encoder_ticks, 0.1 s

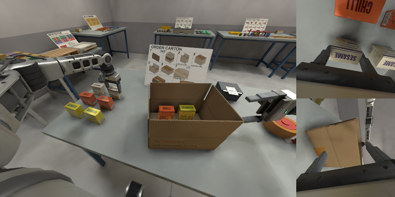R joints 50 45 -34 64 133 -106 5, 455 -235 178, -28 93 -24, -7 23 97, 110. L joints 86 52 -94 66 90 -80 13, 540 394 65, 5 0 -100, 2 100 0, 74. Torso joints 333. Base. Head 18 42. Camera 120 26 452, 71 23 -67, 31 -95 0
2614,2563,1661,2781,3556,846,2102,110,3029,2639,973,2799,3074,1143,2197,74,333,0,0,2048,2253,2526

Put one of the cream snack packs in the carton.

2613,2564,1662,2783,3557,846,2101,110,3062,2647,986,2813,3075,1100,2202,64,333,0,0,2048,2253,2526
